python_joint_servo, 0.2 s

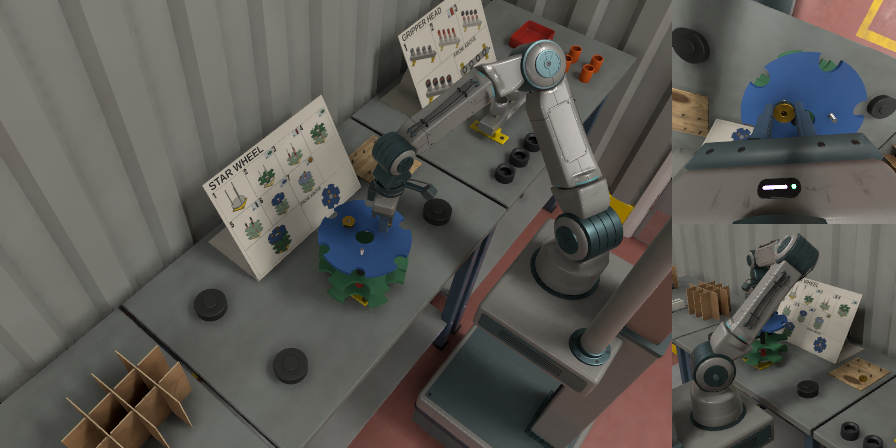R joints 24 43 83 109 -46 72 -128, 432 246 221, 0 -1 -100, -38 93 0, 29. Torso joints 557. Base. Camera -12 969 1308, 38 -47 -80, -76 -65 1
arm.servo_j([0.421, 0.754, 1.449, 1.908, -0.797, 1.252, -2.230])
arm.gripper.move(0.029)
torso.move(0.557)
base.move(0.000, 0.000, 0.000)

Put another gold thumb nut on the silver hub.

arm.servo_j([0.416, 0.760, 1.438, 1.918, -0.807, 1.238, -2.223])
arm.gripper.move(0.000)
